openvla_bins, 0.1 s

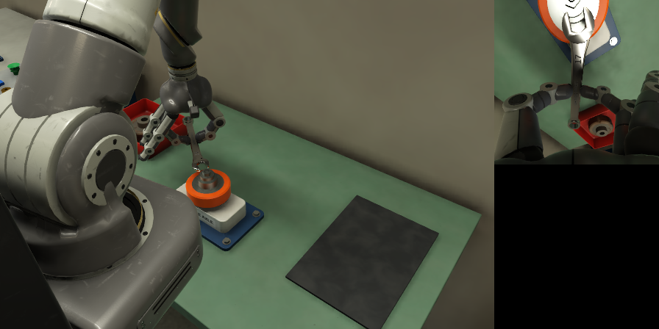R -128 -55 1017, 4 77 64, -97 19 -17, 10, tips 0 -18 158, 30 118 163, 0 15 160, -30 113 166. Base. Camera 727, -2 -77 -63

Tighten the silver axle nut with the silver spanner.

129 129 128 128 128 128 0 128 128 128 128 128 128 128 128 128 128 128 128 128 128 128
